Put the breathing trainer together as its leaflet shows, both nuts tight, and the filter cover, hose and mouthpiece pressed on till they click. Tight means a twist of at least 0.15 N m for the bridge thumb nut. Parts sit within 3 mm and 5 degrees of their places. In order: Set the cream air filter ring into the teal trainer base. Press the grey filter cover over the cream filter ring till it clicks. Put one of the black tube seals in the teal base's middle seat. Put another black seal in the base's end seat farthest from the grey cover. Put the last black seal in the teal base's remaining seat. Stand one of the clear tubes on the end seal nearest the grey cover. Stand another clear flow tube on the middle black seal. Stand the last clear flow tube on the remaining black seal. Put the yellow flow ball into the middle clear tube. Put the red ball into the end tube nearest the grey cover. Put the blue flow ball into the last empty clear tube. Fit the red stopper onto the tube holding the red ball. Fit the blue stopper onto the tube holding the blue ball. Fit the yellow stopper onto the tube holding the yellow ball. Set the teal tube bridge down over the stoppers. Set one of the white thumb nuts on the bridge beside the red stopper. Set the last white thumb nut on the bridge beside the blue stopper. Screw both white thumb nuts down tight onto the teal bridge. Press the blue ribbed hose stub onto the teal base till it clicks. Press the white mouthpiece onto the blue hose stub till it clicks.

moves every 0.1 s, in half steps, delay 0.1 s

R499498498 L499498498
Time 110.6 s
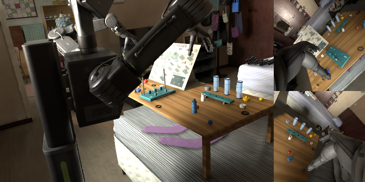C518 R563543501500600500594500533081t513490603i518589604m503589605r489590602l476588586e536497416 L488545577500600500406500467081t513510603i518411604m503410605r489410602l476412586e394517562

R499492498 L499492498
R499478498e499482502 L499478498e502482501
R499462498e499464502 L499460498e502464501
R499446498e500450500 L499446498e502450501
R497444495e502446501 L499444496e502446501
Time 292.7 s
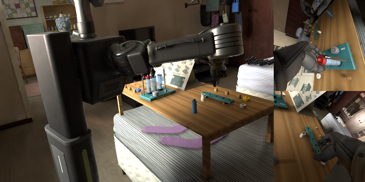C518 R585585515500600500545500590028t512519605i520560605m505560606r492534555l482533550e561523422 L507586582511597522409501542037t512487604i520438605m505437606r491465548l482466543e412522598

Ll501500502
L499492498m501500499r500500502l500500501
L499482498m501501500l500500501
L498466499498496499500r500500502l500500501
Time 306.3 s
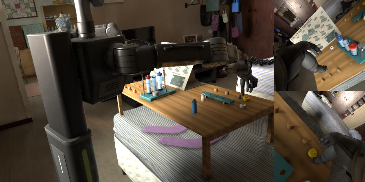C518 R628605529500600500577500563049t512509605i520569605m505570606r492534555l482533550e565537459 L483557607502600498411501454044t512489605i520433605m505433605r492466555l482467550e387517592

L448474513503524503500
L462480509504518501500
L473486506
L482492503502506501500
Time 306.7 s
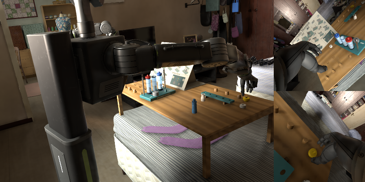C518 R628605528500600500577500563049t512509605i520569605m505570606r492534555l482533550e565537459 L475553610501600500406501466044t512489605i520433605m505433605r492466555l482467550e380521589

hold
hold
L499498498
hold
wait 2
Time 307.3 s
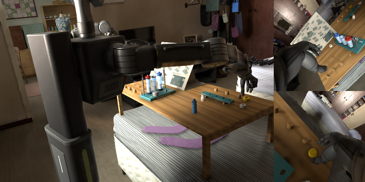C518 R629605529500600500577500563049t512509605i520569605m505570606r492534555l482533550e565537459 L474553610501600500405501468044t512489605i520433605m505433605r492466555l482467550e379522589

hold
L499498496
hold
hold
L501498498
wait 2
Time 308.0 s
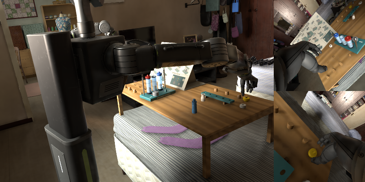C518 R629605528500600500577500563049t512509605i520569605m505570606r492534555l482533550e565537459 L474552610501600500405501468044t512489605i520433605m505433605r492466555l482467550e379522589

hold
R498510499
R499522498
R499534498
R497540497
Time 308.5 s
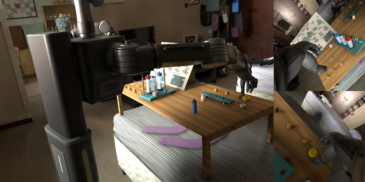C518 R629606529500600500577500563049t512509605i520569605m505570606r492534555l482533550e564538459 L474552610501600500405501468044t512489605i520433605m505433605r492466555l482467550e379522589

R497536497
R497528497
hold
hold
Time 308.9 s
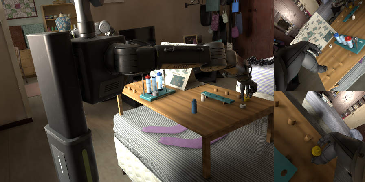C518 R628612528500600500577500563049t512509605i520569605m505570606r492534555l482533550e564542461 L474552610501600500405501468044t512489605i520433605m505433605r492466555l482467550e379522589

hold
Rt500504500i499497500m500497500
Rt500506500i499495500m500495500
Ri500495500m500494500
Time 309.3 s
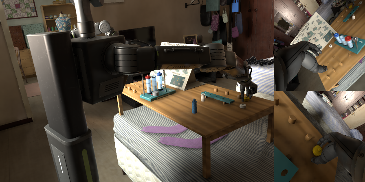C518 R628613528500600500577500563045t512510605i520568606m505569606r492534555l482533550e564542461 L474552610501600500405501468044t512489605i520433605m505433605r492466555l482467550e379522589

Rt500505500i500495500m500494500
Rt500504500i500495500m500494500
Rt500504500i500494500m500494500
Rt500504500i500494500m500494500
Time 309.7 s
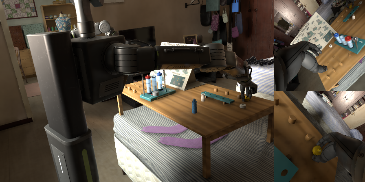C518 R628613528500600500577500563033t513516605i520562606m505562606r492534555l482533550e564542461 L474552610501600500405501468044t512489605i520433605m505433605r492466555l482467550e379522589

Rt500504500i500494500m500494500
Rt500500499i500496500m500499499
R498490499t500506499i500498499m500497498
R498480499t501513498i499496499m500495498r499500498l501500498
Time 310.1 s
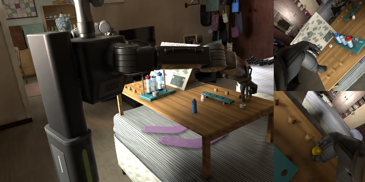C518 R628613528500600500577500563029t512516605i520556606m505558606r492534555l482533550e564542461 L474552610501600500405501468044t512489605i520433605m505433605r492466555l482467550e379522589

R496460501500498500500t501517497i499495498m500493498
R489442503500496500500t501515497i499494498r500500497l501500498e505458489
R467424513500490500500t501515496i499492498m500491497l500500498e508446480
R444414525500484500500r500500498e506438475
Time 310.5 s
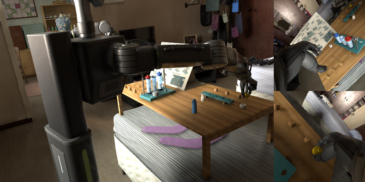C518 R628607529501600500577499564026t513519605i520557605m505558606r492534553l483533548e564539460 L474552610501600500405501468044t512489605i520433605m505433605r492466555l482467550e379522589

R415422539500478500500r500500498l500500498e504440474
R393434551499474502500
R378452559499470502500i499493498r500500498l500501498
R369462565499468502500
